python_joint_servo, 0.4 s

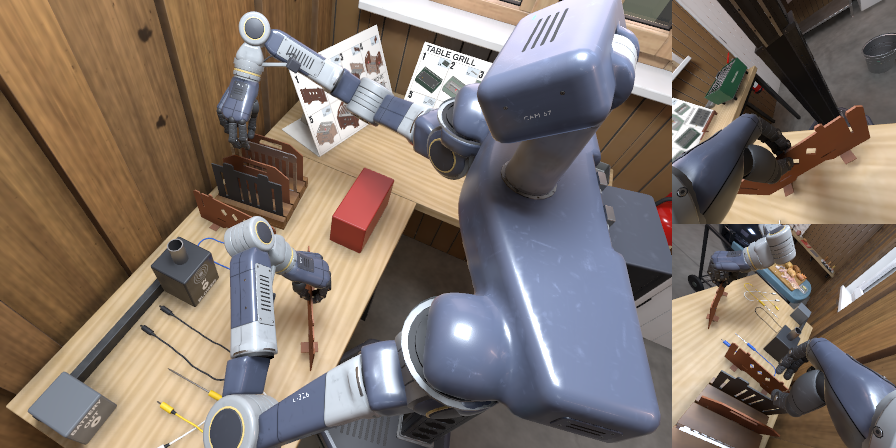R joints 41 75 -48 58 90 -105 -69, 550 -268 1144, 0 0 -100, 8 100 0, 22, tips 15 28 124, 24 65 126, 6 65 125, -10 40 67, -22 39 60. L joints 20 58 -81 92 95 -99 -88, 303 14 999, 0 0 -100, 94 34 0, 0, tips 15 -41 124, 24 -54 125, 6 -54 125, -10 -42 56, -22 -41 51. Torso joints 690. Base. Camera 210 400 1793, 9 -60 -80, -97 -25 8
right.servo_j([0.724, 1.305, -0.843, 1.020, 1.578, -1.828, -1.211])
right.gripper.move(0.022)
right.move_thumb(0.015, 0.028, 0.124)
right.move_index(0.024, 0.065, 0.126)
right.move_middle(0.006, 0.065, 0.125)
right.move_ring(-0.010, 0.040, 0.067)
right.move_little(-0.022, 0.039, 0.060)
left.servo_j([0.358, 1.016, -1.412, 1.614, 1.666, -1.728, -1.527])
left.gripper.move(0.000)
left.move_thumb(0.015, -0.041, 0.124)
left.move_index(0.024, -0.054, 0.125)
left.move_middle(0.006, -0.054, 0.125)
left.move_ring(-0.010, -0.042, 0.056)
left.move_little(-0.022, -0.041, 0.051)
torso.move(0.690)
base.move(0.000, 0.000, 0.000)

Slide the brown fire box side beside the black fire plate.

right.servo_j([0.726, 1.301, -0.844, 1.023, 1.576, -1.826, -1.213])
right.gripper.move(0.023)
right.move_thumb(0.015, 0.029, 0.125)
right.move_index(0.024, 0.066, 0.126)
right.move_middle(0.006, 0.065, 0.126)
right.move_little(-0.021, 0.039, 0.060)
left.servo_j([0.565, 0.971, -1.407, 1.702, 1.629, -1.677, -1.375])
left.move_thumb(0.017, -0.060, 0.116)
left.move_index(0.021, -0.044, 0.121)
left.move_middle(0.005, -0.044, 0.120)
left.move_ring(-0.010, -0.044, 0.055)
left.move_little(-0.021, -0.041, 0.051)
torso.move(0.692)
